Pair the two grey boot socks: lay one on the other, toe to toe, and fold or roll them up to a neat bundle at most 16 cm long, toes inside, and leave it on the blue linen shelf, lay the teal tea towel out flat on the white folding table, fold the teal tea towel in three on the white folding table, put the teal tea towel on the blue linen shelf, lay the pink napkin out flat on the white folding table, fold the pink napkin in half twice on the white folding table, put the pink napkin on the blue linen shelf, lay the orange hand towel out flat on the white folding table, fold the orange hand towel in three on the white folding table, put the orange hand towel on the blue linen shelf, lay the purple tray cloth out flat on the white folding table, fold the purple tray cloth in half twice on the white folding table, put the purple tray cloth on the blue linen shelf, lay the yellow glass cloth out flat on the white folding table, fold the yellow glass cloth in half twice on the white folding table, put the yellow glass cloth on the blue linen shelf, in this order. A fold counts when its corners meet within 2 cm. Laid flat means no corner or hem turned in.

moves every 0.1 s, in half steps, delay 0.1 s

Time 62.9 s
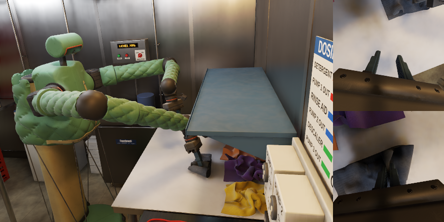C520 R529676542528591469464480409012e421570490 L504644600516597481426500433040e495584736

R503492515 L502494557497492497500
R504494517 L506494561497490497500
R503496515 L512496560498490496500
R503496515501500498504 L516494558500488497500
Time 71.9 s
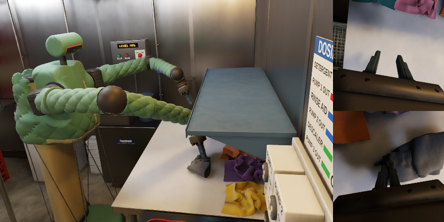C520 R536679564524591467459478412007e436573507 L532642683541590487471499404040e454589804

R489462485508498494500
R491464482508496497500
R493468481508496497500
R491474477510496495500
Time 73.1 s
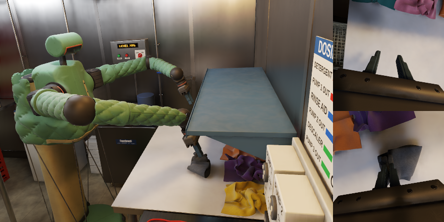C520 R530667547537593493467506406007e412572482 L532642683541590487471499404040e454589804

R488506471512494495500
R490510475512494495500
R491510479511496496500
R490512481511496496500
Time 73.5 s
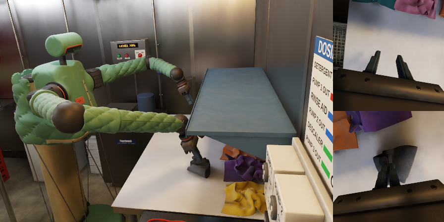C520 R527669541540591503472516405007e404576475 L532642683541590487471499404040e454589804

R492514485508496497500
R493514484508496497500
R493508489
R494506495504498498500
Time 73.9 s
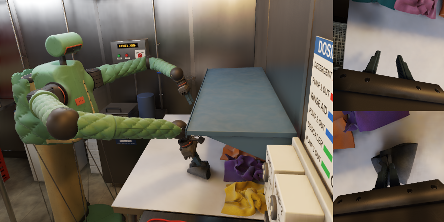C520 R526672537542590510474522406007e399580472 L532642683541590487471499404040e454589804

R496502499
hold
hold
R495498496500500500505
R495498493500500500518
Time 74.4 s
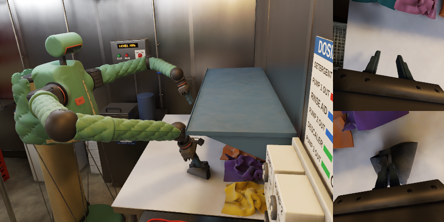C520 R526673537543590511475524406007e398581471 L532642683541590487471499404040e454589804

R495498490
R495496488501500498512
R492496485
R490498484
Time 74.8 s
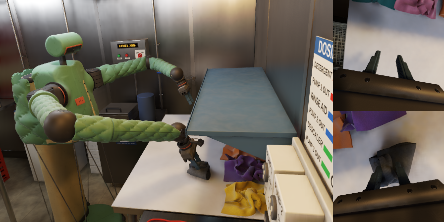C520 R526673536543590511475524406036e396582470 L532642683541590487471499404040e454589804

R490498484
R490500481500502500503
R490498478
R488498474500500500500e498502499
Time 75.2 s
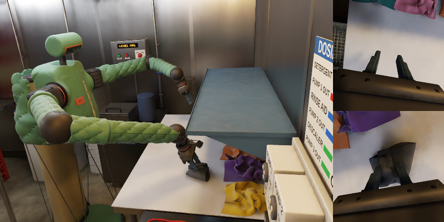C520 R524673532543590511475524406039e394582469 L532642683541590487471499404040e454589804

R488496471
R488494471
R486498473
R488498477500500500503
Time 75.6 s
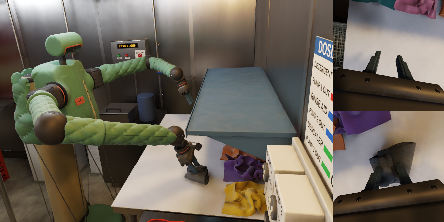C520 R522673526543590511475524406039e390582466 L532642683541590487471499404040e454588804

R489498482
R491496489498500499504
R492488494497500500500
R491478495494502500500
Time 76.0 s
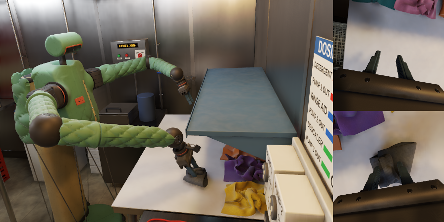C520 R520673522543590511475524406043e387582465 L532642683541590487471500404040e454588804

R488472498492502501500
R487470502490502502504
R484466507489502504500
R480466512489502507505e518474513
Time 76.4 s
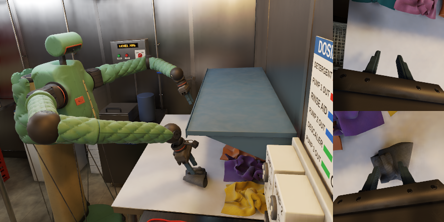C520 R518668522542590506474518405047e386579465 L532642683541590487471500404040e454588804

R471464525490502512500
R463458540490500518506
R458458543490500521500
R458464540492500519500
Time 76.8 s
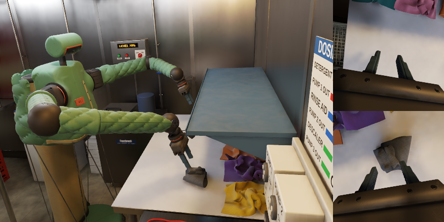C520 R513660527535594498472509404058e388572467 L532642683541590487471500404040e454589804

R464474533494500516500
R475482523495500512500
R485492511e522490514
R493498502500500503505
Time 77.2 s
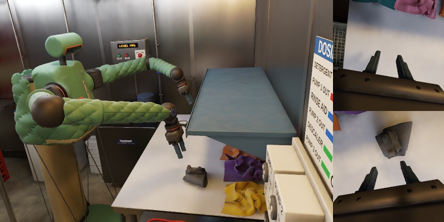C520 R506655534524597493471500404058e391566469 L532642683541590487471499404040e454589804

hold
hold
hold
R497496500500500500497
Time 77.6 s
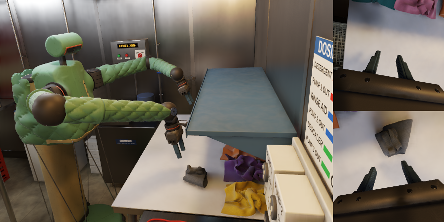C520 R505655535523597493471500404063e391565470 L532642683541590487471500404040e454589804

hold
hold
hold
R505502497500498497493
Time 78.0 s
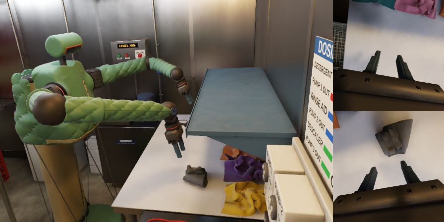C520 R505655535523597493471500404060e391565470 L532642683541590487471499404040e454589804

R514506496498498496475
R522514495498498496500
R531520498498496493481
R539524497499494492500
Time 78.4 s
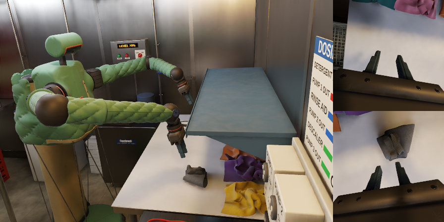C520 R510657534525596492473500404024e393566471 L532642683541590487471499404040e454589804

R542522494499494492491
R538524493498494493500
R532526496498496493495
R521526497498496496500e533516517
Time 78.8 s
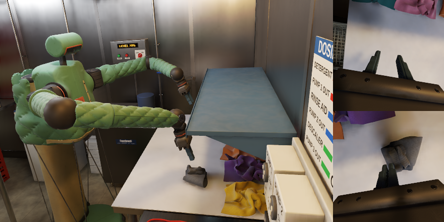C520 R519663534531595493477500403000e398570473 L532642683541590487471500404040e454589804

R515528495
R511526493500498500500
R510526495502498501500
R510524495
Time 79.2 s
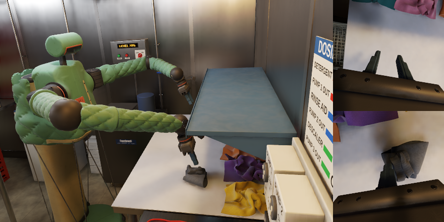C520 R523670533531595493479499402000e402573475 L532642683541590487471499404040e454589804

R504522498
R503516497500500500500
R501510496
R500504497
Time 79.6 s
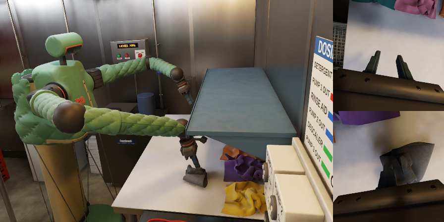C520 R524675532531595493479500402000e404576476 L532642683541590487471499404040e454589804

hold
R496498499
hold
hold
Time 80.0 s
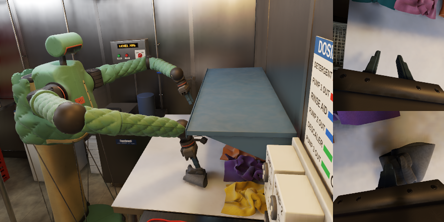C520 R524675532531595493479500402000e404576476 L532642683541590487471499404040e454589804

R498498499
R498500499
hold
R497500500
hold
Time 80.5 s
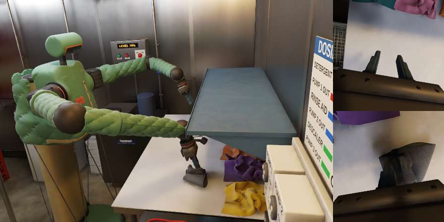C520 R525676532531595493479500402000e404577476 L532642683541590487471499404040e454589804

R498500499502498501514
R497500495500498500509
R496500489500500500512
R496500489
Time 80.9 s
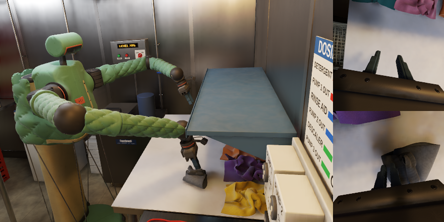C520 R525676532531595494480500402008e404577476 L532642683541590487471499404040e454589804

R496500489500500500519
R496500489
R496498489500500500509
R496498489
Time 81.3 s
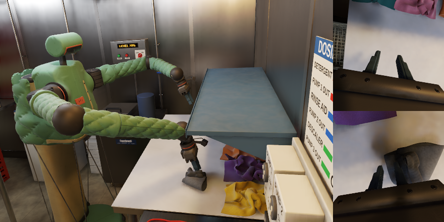C520 R524677530530595494480500402036e403577475 L532642683541590487471499404040e454589804

R496500489500500500508
R496500489
R496500489500500500509
R496498489
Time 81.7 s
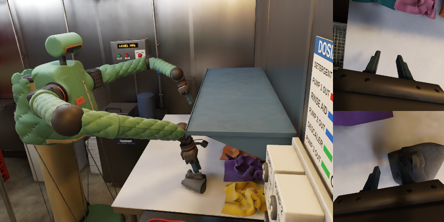C520 R524677527530595494480500402053e402578474 L532642683541590487471499404040e454589804

R496500489500500500509
R495500488
R495500488500500500509
R496498489
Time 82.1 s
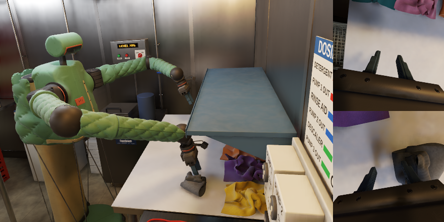C520 R524678525530595494480500402071e401578474 L532642683541590487471499404040e454589804

R496498489501500498509
R496500489
R495500490
R495500493
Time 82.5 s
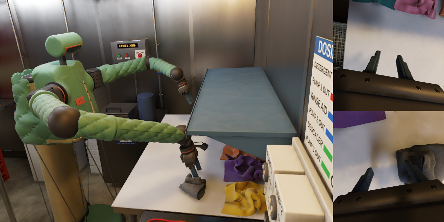C520 R523678523530595494480500402080e400579473 L532642683541590487471499404040e454589804

R497500497
hold
R498498499
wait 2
R496490499497500500497
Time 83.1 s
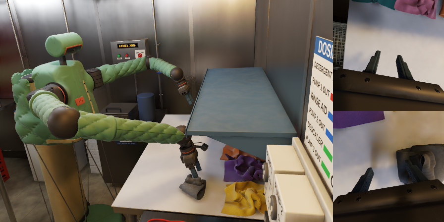C520 R523678522530595494480500402080e400579472 L532642683541590487471499404040e454589804

R494480498497502500490
R494472498496502502500
R494470498494502500491
R494476498494504500500
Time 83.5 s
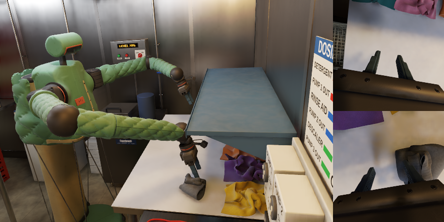C520 R523674522529595491479497402061e400577473 L532642683541590487471499404040e454589804

R494484495493504502482
R493490489493502502500
R493494484492502501478
R493496478490504502500
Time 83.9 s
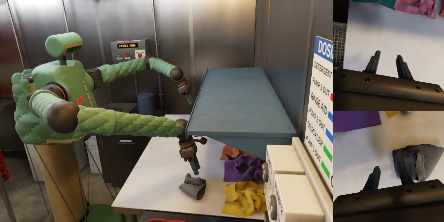C520 R522671521528595485477492403032e400575473 L532642683541590487471499404040e454589804

R493496478490504502486
R491496479490502502500
R491498482493502502500
R495500485494502500500
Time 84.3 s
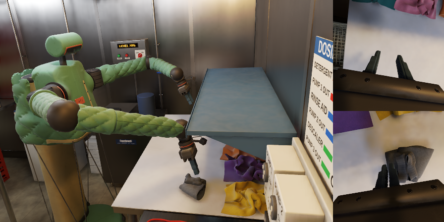C520 R521671516526594478475485404006e400573473 L532642683541590487471499404040e454589804

R496502486496502502494
R497510492496502502500
R498516493
R497522495497500500500e521512513
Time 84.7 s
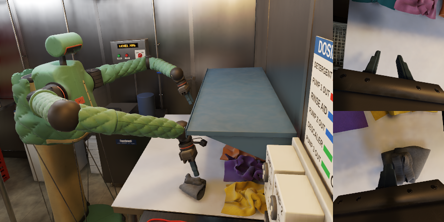C520 R521673514525593475474481405000e401573474 L532642683541590487471499404040e454589804

R497522495497500500500
R497516497
R498510499
hold
